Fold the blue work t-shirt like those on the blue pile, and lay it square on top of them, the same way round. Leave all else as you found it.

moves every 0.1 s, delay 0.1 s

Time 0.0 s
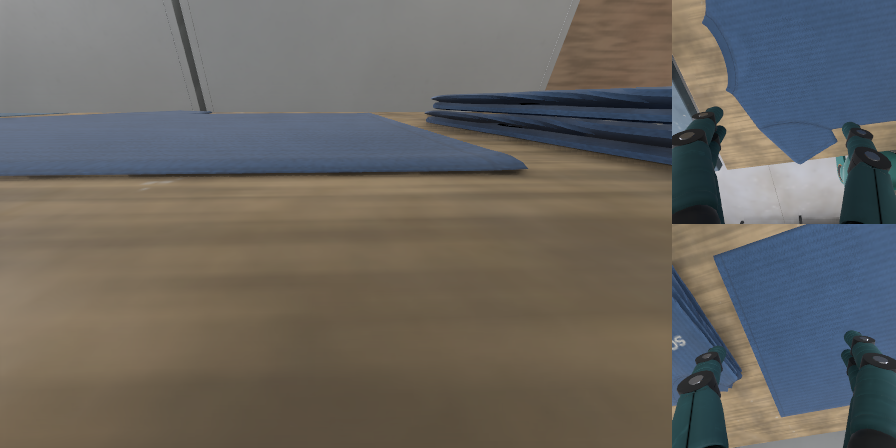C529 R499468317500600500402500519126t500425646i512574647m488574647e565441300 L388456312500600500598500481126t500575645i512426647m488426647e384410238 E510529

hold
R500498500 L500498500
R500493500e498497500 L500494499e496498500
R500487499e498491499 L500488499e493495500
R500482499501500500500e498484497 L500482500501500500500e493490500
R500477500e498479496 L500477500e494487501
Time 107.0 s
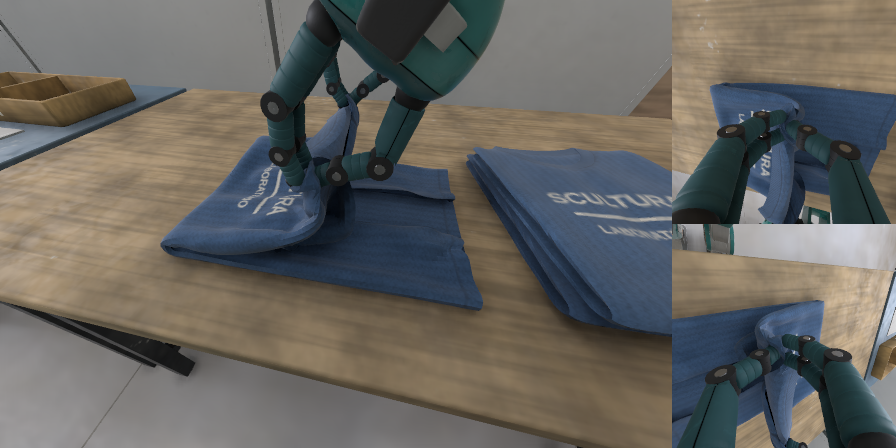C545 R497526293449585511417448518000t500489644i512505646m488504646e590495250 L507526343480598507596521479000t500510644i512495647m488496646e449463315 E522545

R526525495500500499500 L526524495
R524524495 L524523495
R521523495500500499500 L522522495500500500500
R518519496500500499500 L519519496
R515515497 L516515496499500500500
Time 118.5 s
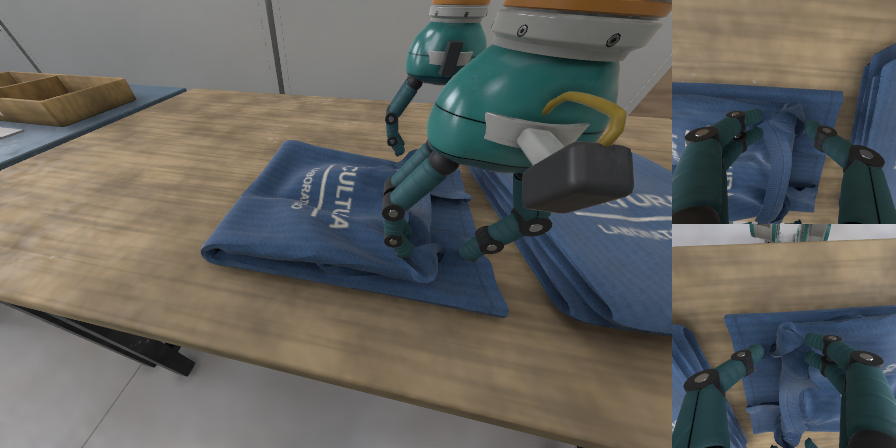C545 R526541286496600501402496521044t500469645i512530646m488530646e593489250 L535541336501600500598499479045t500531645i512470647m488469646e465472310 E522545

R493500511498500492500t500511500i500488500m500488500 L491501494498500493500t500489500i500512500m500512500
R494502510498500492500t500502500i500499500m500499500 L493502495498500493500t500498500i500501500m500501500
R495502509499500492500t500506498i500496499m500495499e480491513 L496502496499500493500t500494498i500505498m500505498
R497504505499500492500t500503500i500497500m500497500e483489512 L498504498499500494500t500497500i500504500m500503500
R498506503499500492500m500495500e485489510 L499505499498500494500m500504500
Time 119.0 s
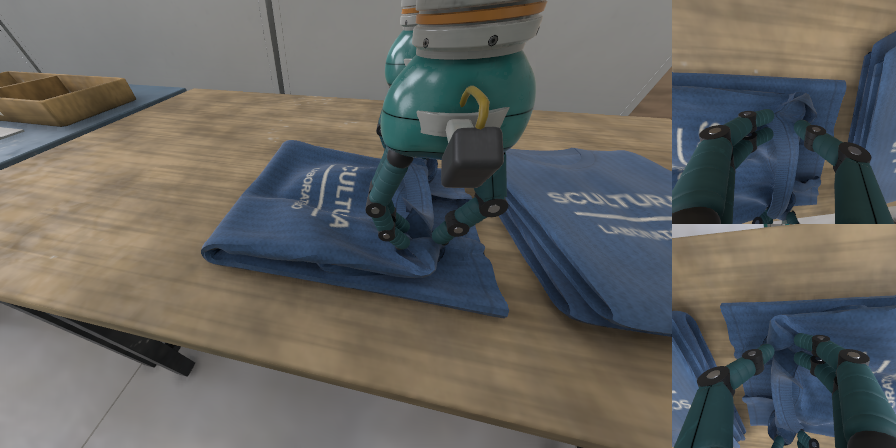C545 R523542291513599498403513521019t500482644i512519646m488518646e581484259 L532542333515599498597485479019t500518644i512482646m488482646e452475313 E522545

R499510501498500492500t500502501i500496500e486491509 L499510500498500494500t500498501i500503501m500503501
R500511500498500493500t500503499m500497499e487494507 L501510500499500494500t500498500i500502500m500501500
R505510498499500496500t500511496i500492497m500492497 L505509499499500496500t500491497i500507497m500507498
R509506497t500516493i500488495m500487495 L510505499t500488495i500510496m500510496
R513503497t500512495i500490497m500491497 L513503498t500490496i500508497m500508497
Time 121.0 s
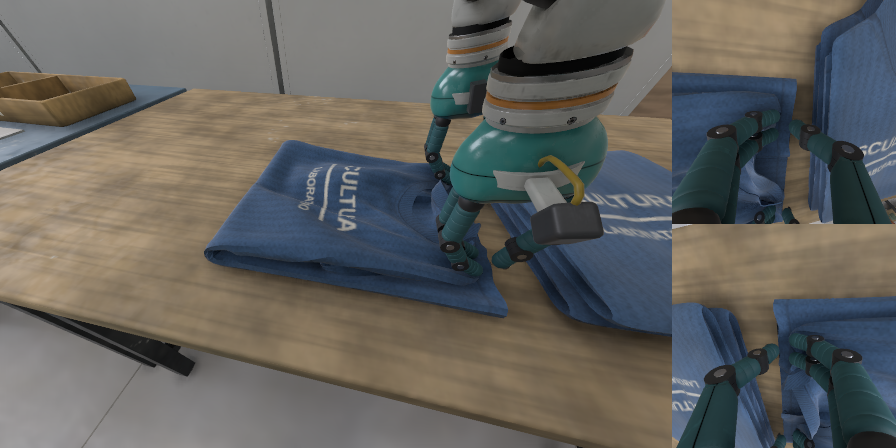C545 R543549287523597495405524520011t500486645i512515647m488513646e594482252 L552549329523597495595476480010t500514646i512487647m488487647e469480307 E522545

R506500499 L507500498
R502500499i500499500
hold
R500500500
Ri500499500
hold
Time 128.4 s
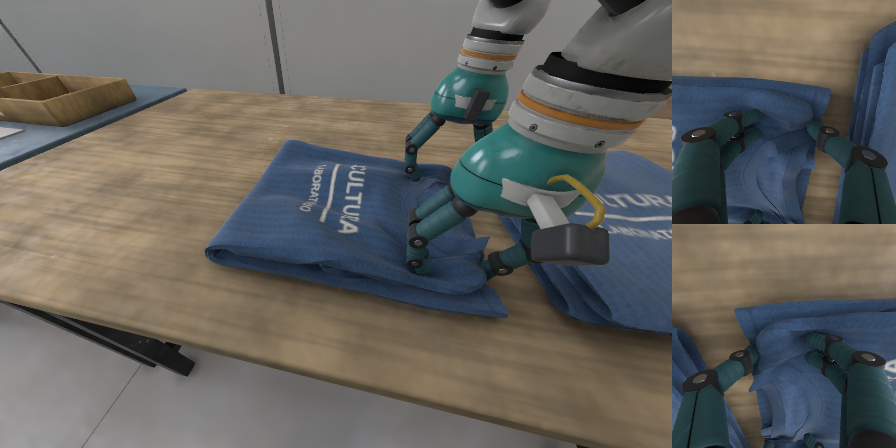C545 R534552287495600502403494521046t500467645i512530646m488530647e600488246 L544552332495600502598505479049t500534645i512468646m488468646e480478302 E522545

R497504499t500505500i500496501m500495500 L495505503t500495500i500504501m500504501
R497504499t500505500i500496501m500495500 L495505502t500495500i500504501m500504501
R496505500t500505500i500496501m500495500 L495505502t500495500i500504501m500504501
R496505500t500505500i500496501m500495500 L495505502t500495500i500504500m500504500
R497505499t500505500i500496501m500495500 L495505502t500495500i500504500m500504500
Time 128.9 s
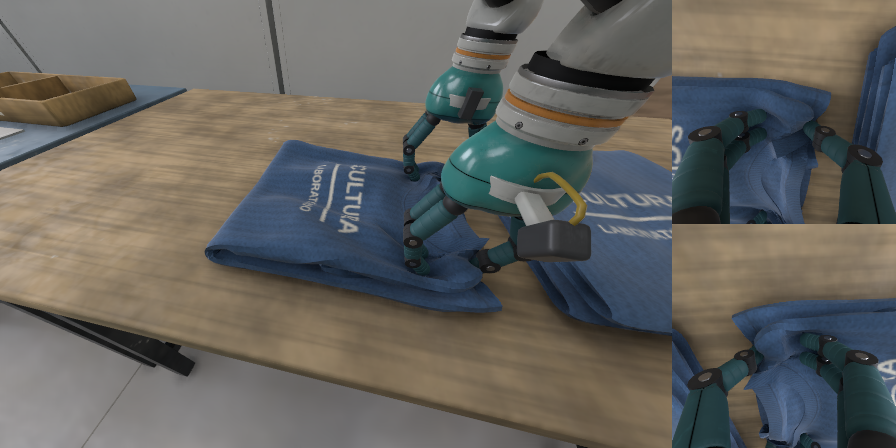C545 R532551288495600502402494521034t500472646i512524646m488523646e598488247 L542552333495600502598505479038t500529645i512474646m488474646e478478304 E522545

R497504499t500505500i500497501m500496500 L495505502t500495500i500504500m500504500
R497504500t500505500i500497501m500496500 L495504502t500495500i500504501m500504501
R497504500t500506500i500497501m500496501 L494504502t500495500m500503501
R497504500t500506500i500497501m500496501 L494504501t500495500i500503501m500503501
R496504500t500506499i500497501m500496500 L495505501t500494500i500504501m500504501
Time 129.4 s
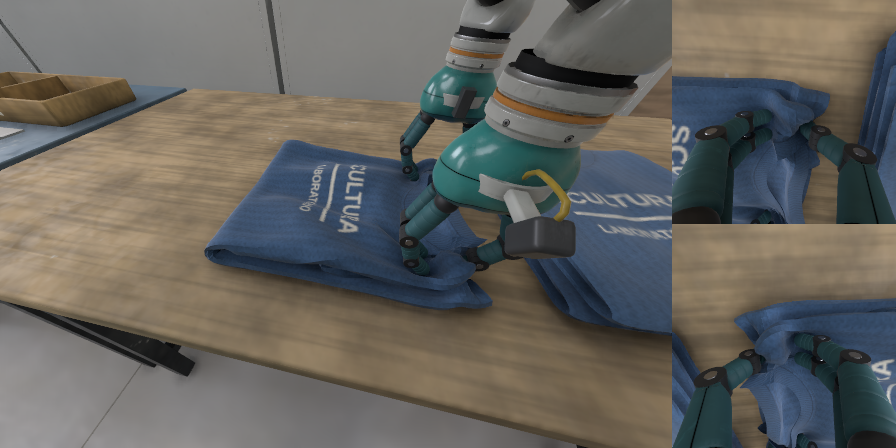C545 R530551288495600502402494521025t500477646i512519646m488518647e597488248 L540551333495600502598505479029t500526646i512479646m488480646e476477305 E522545

R496505500t500502499i500497501m500495500 L495505501i500504501m500504501
R496505500i500497501m500495500 L495505501t500499499i500504500m500504500
R497505500i500497501m500495500 L495505501i500505500m500505500
R498505500t500502499i500497501m500495500 Li500505500m500505500
Rt500502499i500497501m500495500 Lm500505500
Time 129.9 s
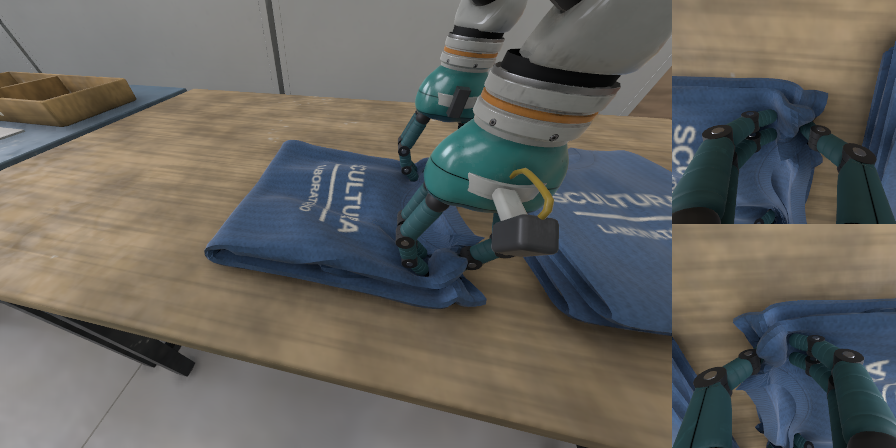C545 R529551288495600502402495521020t500475646i512513646m488512647e596488249 L539551333495600502598505479024t500527646i512485646m488486646e473477306 E522545

Rt500502499i500497501m500495500 Lt500499499i500504500m500505500
Rt500502500i500497501m500495500 Lt500499500i500505500m500505500
Rt500502500i500496501m500494500 Lm500505500
Rt500502499i500501500m500494499 Lt500499500i500505500m500506500
Rt500502499i500502500m500493499 Li500505500m500501500
Rm500493499 L500506500i500506499
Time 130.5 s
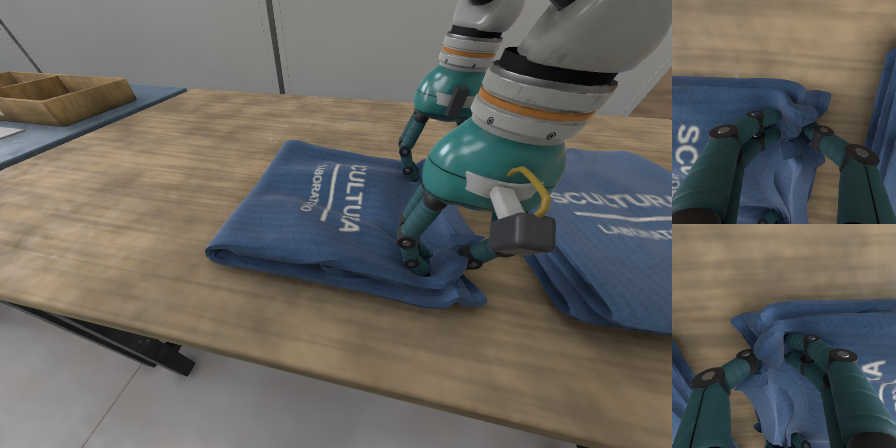C545 R528551288495600502402494521019t500473646i512511646m488507648e596488249 L538551333495600502598506479023t500529646i512489647m488490647e473477306 E522545

Rt500505499i500498500m500496498 Lt500495499i500503499m500504499
Rt500513496i500492498m500491495 Lt500487496i500508496m500510496
Rt500521493i500487495m500485492 Lt500479493i500514493m500516493
Rt500524490i500484493m500483491 Lt500476491i500517492m500518491
Rt500520492 Lm500516493
hold
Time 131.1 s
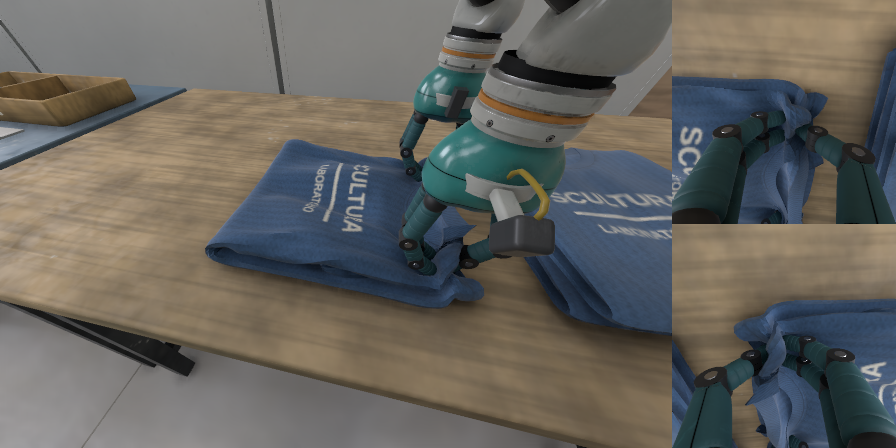C545 R529552288495600502402495521005t500480644i512503643m488502645e595489249 L538551333495600502598506479007t500520643i512495644m488496645e473477306 E522545

Ri500490496 Li500512495
Rm500486494 Lt500483494i500512495
Lm500514493
hold
Rm500486493
Rt500519493 Lt500482493i500512494m500515493
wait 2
R500500500i500490495 L499501500499500499500
R499495500499500499500t500519492i500489495m500485492 L498497500
R497488500499500498500 L497490500499500498500i500512495
R496481500499500497500 L496482500500500497500
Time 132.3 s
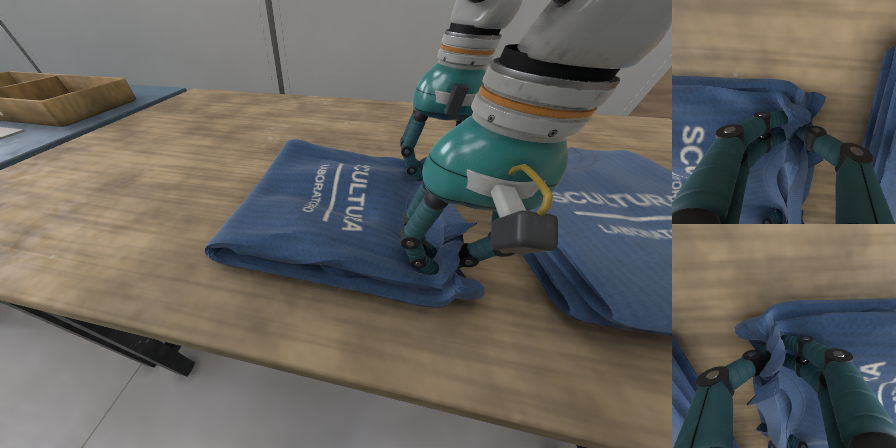C545 R528550288496600501402496521004t500482644i512503644m488502645e595487250 L538550333496600501598504479005t500519644i512497644m488497645e470476308 E522545

R495477501499500497500 L495478499499500497500m500515493
R495476502499500496500 L495478499499500496500t500482493i500513494
R495476502499500495500 L495478500498500495500
R495477501498500495500 L494478501498500495500i500514493m500515492
R494478501498500495500 L493477502499500495500m500516492
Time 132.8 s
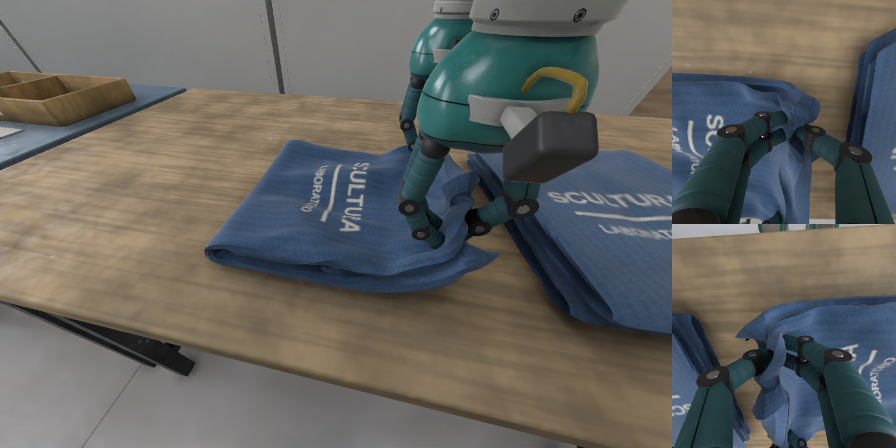C545 R526537289504600500402503521003t500482644i512503644m488502645e590479256 L535538333504600500598496479004t500518644i512497645m488498646e461470312 E522545

R494478501499500495500 L494477502499500495500t500482492
R494478500499500495500 L494479501498500495500
R494481500499500496500e489478509 L493482501498500496500i500514493
R496486500499500497500e491476507 L494486501499500497500
R497490500499500498500e494481505 L497490501499500498500
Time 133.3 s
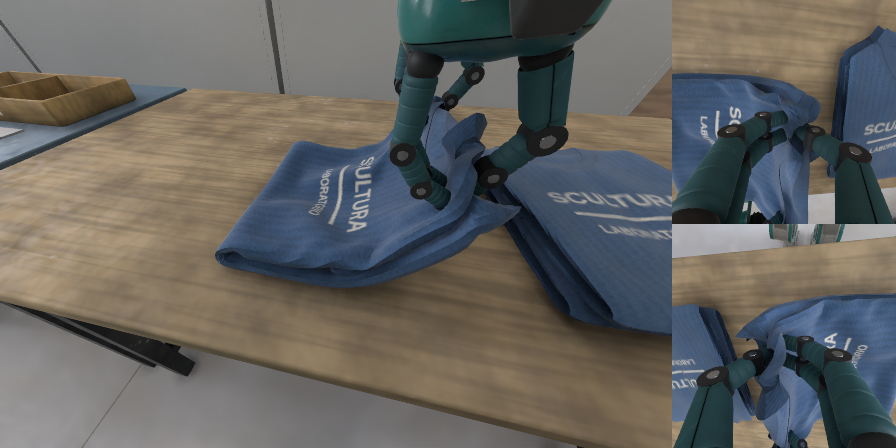C545 R523525289512599498403512521003t500482644i512503644m488501645e584468261 L532526334512599498597487479003t500518644i512497645m488498646e453465314 E522545

R498495500499500499500e496491502 L499496500t500481492
L500500500
hold
hold
L500501500
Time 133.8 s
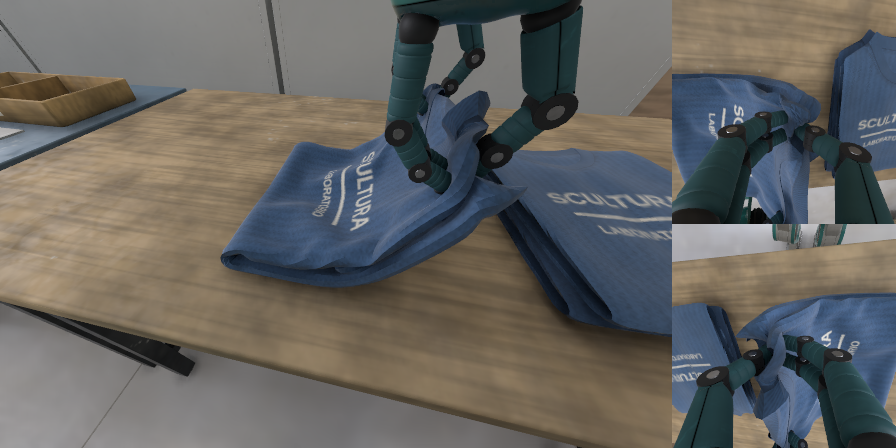C545 R523524289513599498403514521003t500482644i512503644m488501645e583466261 L532524334514599497597486479003t500518644i512497645m488498646e452465314 E522545

hold
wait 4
R500497500 L500497500
R499493500500500499500 L499493500500500499500
R498488501 L498487501
R496486501499500498500e494484503 L497484502500500498500
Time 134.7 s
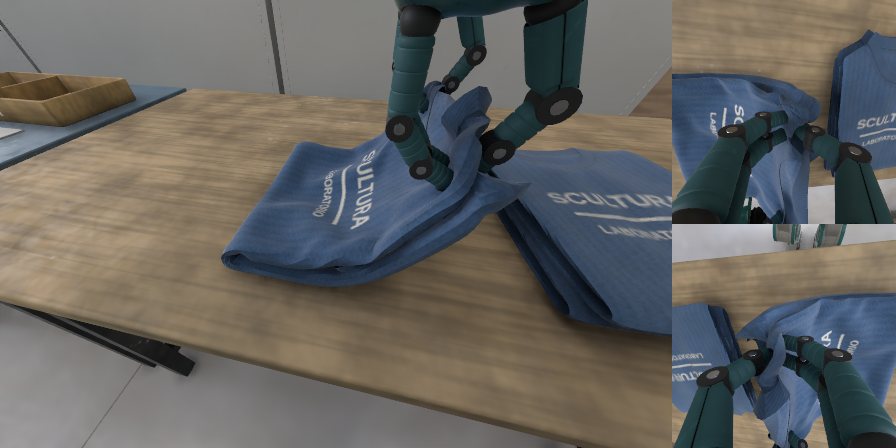C545 R522522289514599498403515521003t500482644i512503644m488501645e582464261 L531522334514599497597486479003t500518644i512497645m488498646e451464314 E522545

R496483502499500498500e493475504 L496481502499500498500
R496480502499500498500e492476503 L495478502499500498500
R496477501499500498500e492481502 L495476502499500498500
R495475501500500498500e491477501 L495474502500499498500
R496476501500499498500m500485493e491472500 L495476501499499498500
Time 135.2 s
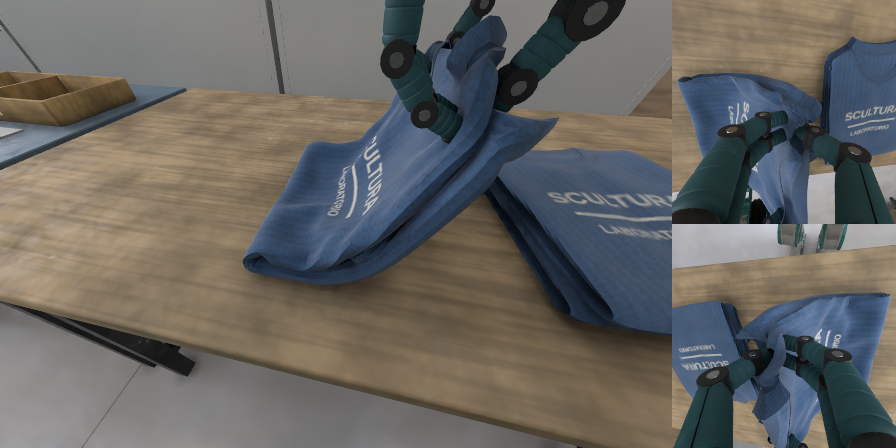C545 R520511290518598496404518520003t500482644i512502644m488501645e578452263 L529510335518598497596482479003t500518644i512497645m488498646e447458315 E522545

R497475501499499497500e491474500 L496477500499500497500
R497476501499500497500e491475498 L497476500500500497500
R497477500499500498500t500519492i500489495m500485492e491474497 L496477500500499498500
R498477499500499498500e492475496 L496477499499499498500
R498478499499499498500e492477496 L496479499499499498500
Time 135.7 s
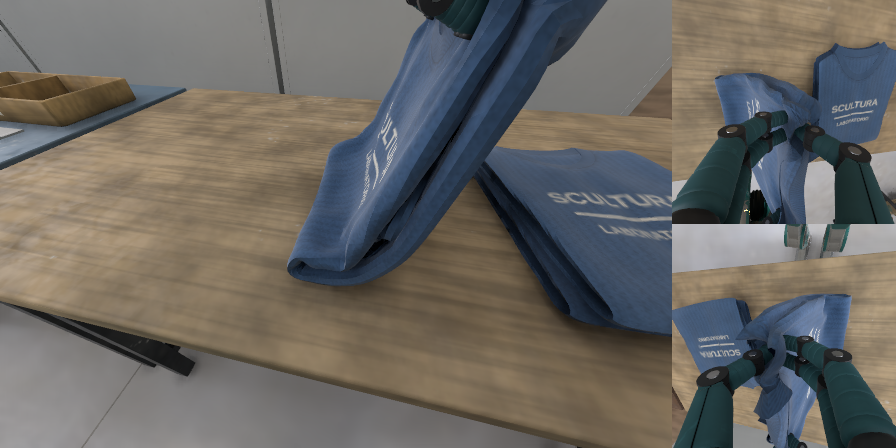C545 R519499291522598496404522520003t500482644i512502644m488501645e574441262 L527499335522597496595478481003t500518644i512497645m488498646e444454315 E522545

R498478499499499497500e491476495 L497479499
R499479499m500484492e492478494 L497479500500499498500
R498480498500499498500e492479493 L497481499499499498500
R499480498500499498500e491478493 L497481498499499498500i500514493
R499481498499498498500e493482494 L496482497500498498500
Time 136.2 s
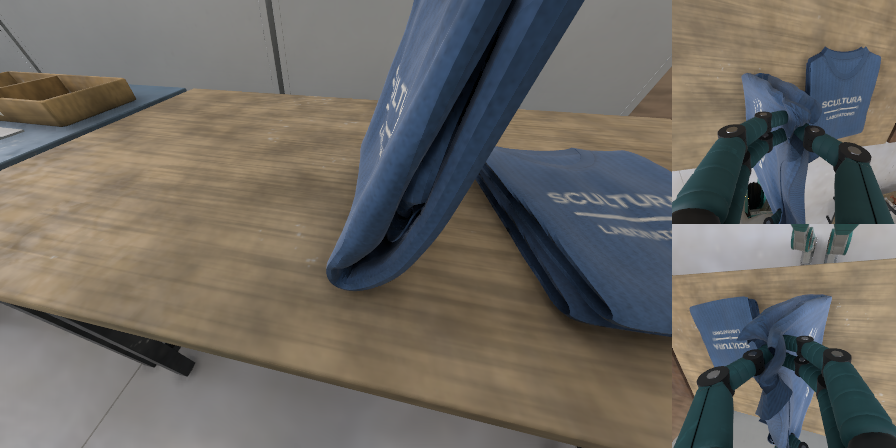C545 R518487290526596496405526517003t500482644i512502644m488501646e569426258 L526487335526596495595474483003t500518644i512497645m488498646e441448314 E522545

R501481498499496498500i500488495e496486495 L495483497500496498500
R503480495500493498500e499482491 L492481496500493498500
R506480491500490498500e501478487 L490481493499490498500m500516491
R508480489500487497500i500488494e505480485 L487480491500487498500
R509481489500484498500t500520492e507482485 L485482489500484498500
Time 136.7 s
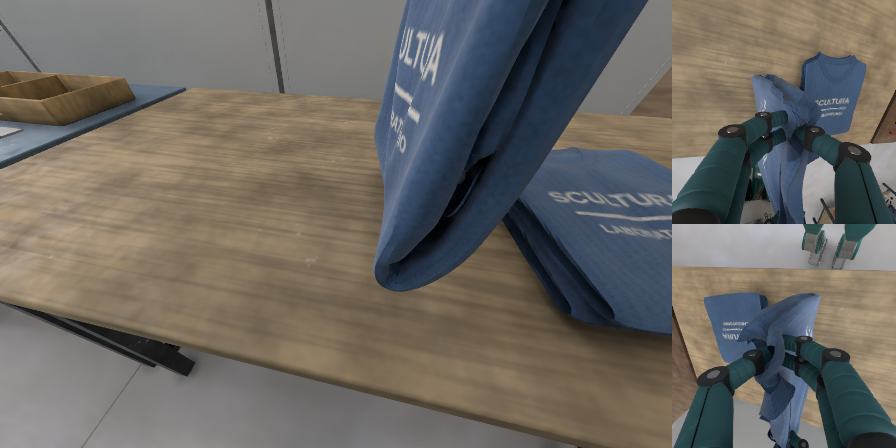C545 R520476287530595499405530505003t500481644i512502645m488501646e569416253 L522477332530595499595470495003t500518644i512498645m488498646e434443313 E522545

R511483489500482498500e510481482 L484483488500482498500
R513486489500482498500e513486484 L484486487499482498500
R513487490500482498500t500520491e516492487 L485486485500482498500
R512491491500482498500m500483492e517497490 L485491484500482499500
R511494492500483498500e516499491 L486494484500483499500i500514493
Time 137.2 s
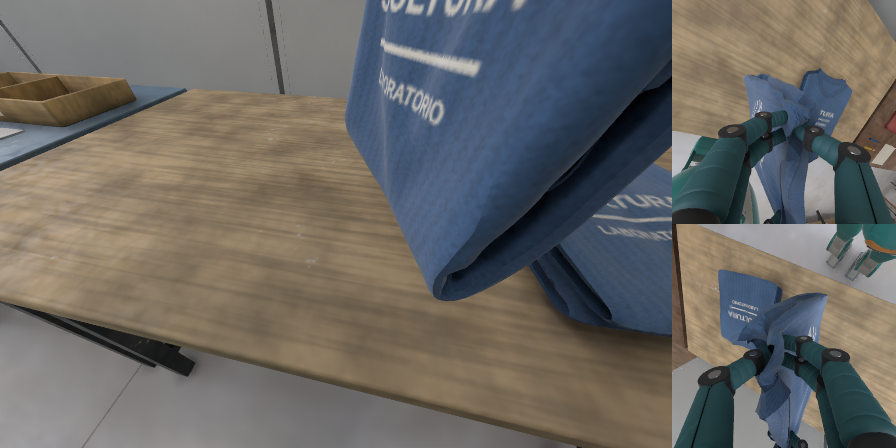C545 R526468282532594510409533474002t500482645i512502645m488501646e576410245 L513469325532594509591466526002t500517644i512498645m488498646e423438311 E522545

R511496493500485499500t500520491m500483491e516500491 L487495483500485499500
R510499493500486499500i500487494e516502492 L489498483500486499500
R510500493500486499500e516503492 L491499483500485500500
R510499494500486499500e517502490 L492498481500485500500
R512500494500486499500t500521491i500487493 L493500480500486499500
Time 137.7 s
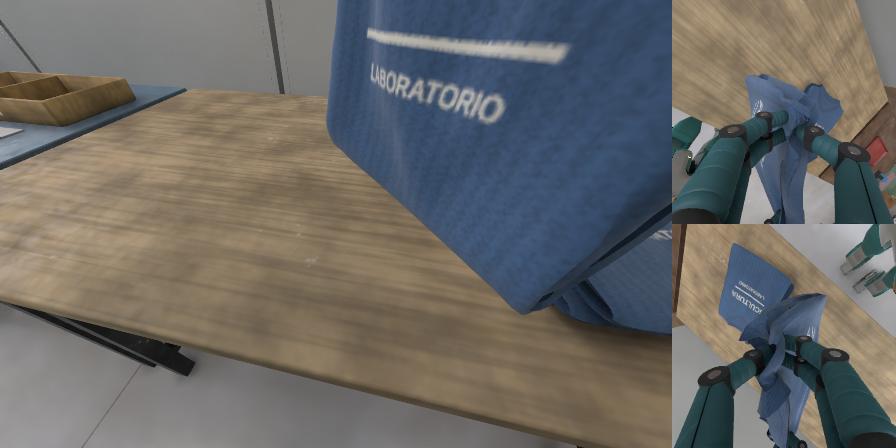C545 R531467278530593519421536450002t500482645i512502645m488500646e585411240 L507467316530593519579464550002t500517644i512498645m488498646e418434307 E522545

R512500494500485499500 L494501479500486499500
R513500494500485500500 L496499478500485500500
R513500494500486500500 L497499478500485500500
R513500494500486499500 L498500477500486500500
R513499494501486499500 L499500476500486500500
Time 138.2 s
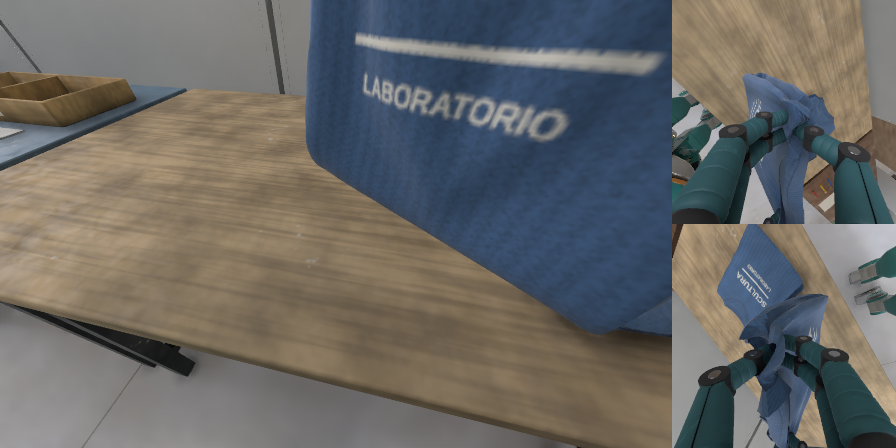C545 R538467275525593527437536431002t500482645i512502645m488500646e595414234 L504467305524593528563463569002t500517644i512498645m488498646e419429306 E522545

R514499493501486500500 L500499475500485500500
R514500493500486500500 L501499475500485500500
R514500493500485499500m500483491 L501499474500486500500
R512500494500486500500 L502499475500487500500
R511500495500488500500 L502499477500488499500
